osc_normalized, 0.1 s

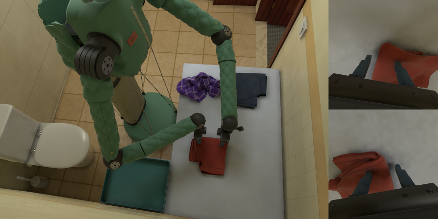R 548 -239 37, 11 -15 -98, -19 97 -17, 59. L 681 -214 42, -5 -19 -98, 19 -96 18, 59. Base. Camera 645 -665 1547, -23 33 -92, 94 33 -11

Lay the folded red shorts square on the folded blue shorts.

[0.000, 0.000, 0.000, 0.000, 0.000, 0.000, -0.08, 0.000, 0.000, 0.000, 0.000, 0.000, 0.000, -0.08, 0.000, 0.000, 0.000]
